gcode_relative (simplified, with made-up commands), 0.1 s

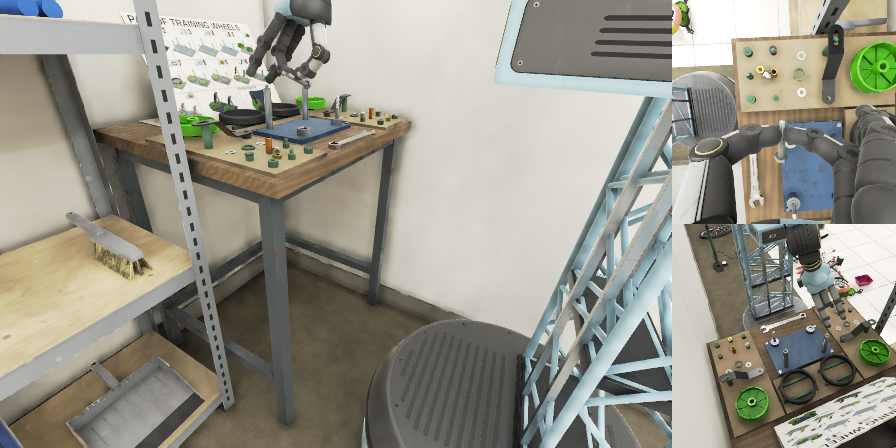R 588 -37 949, 5 32 -95, 99 -15 0, 2, tips 0 -15 158, 30 101 174, 0 10 160, -30 106 172. Base. Camera 146 586 1012, 40 -78 -49, -88 -48 3

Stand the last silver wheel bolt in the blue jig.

G91 G1 X-1.2 Y-2.4 Z0.1 A3.0 B-0.7 C-2.5 S0.4
